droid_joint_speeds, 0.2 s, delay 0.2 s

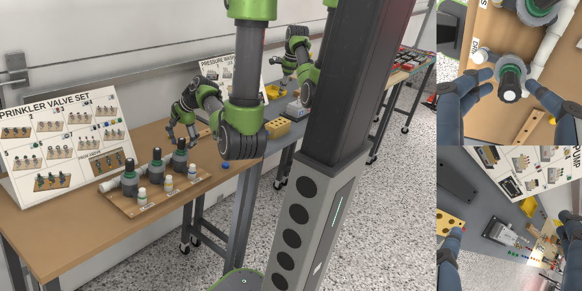R joints 41 -10 125 0 -110 0, 388 -486 261, 53 -46 -71, 53 -47 71, 126, tips 0 -75 146, 12 74 147, -12 74 147. L joints -30 -17 111 -30 -67 -130, 379 103 127, -1 0 -100, 97 26 -1, 43, tips 0 31 145, 12 -30 147, -12 -30 147. Torso joints 843. Camera -433 893 792, 55 -67 -50, -73 -67 11

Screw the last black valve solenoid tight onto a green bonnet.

[0.00, 0.00, 0.00, 0.00, 0.00, 0.00, 0.00, 0.000, 0.000, 0.000, 0.000, 0.000, 0.000, 0.000, 0.000, 0.000, 0.04, 0.31, -0.29, 0.02, -1.07, 1.25, 0.66, 0.000, 0.000, 0.000, 0.000, 0.000, 0.000, 0.000, 0.000, 0.000, 0.000]
